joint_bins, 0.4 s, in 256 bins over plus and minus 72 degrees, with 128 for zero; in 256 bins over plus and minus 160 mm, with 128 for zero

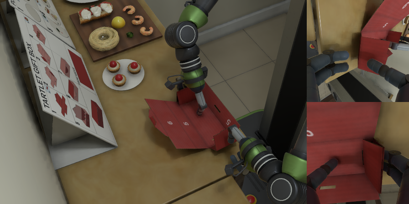R joints -24 -12 84 41 -61 97, 329 -44 16, 0 -2 -100, 1 -100 2, 70, tips 0 -46 142, 12 41 143, -12 41 143. L joints 34 -1 58 65 -114 50, 327 177 52, 1 -70 -71, 1 -71 70, 30, tips 0 24 130, 12 -23 131, -12 -22 131. Torso joints 816. Base. Camera 723 640 1014, -23 -58 -78, -90 44 -7

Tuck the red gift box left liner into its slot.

128 128 128 128 128 128 141 128 130 128 128 128 128 128 128 128 120 125 130 136 133 131 23 128 122 123 128 132 125 128 132 125 128 128 128 128
